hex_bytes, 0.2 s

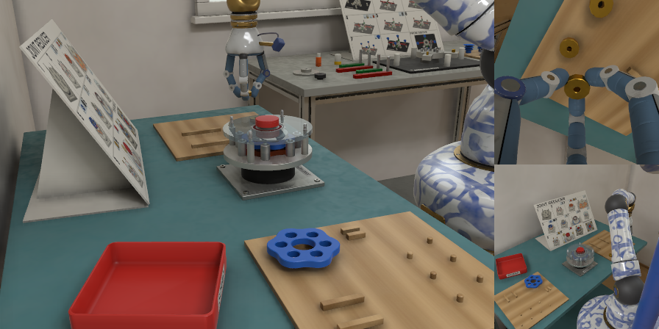R -10 278 1195, 0 100 0, -91 0 -42, 20, tips 0 -17 146, 16 9 146, -16 9 145. Base. Camera 361, -1 36 93, 100 3 0

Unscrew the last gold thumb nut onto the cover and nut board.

64D74493E802808969F6F800800800800800800800800800800800800
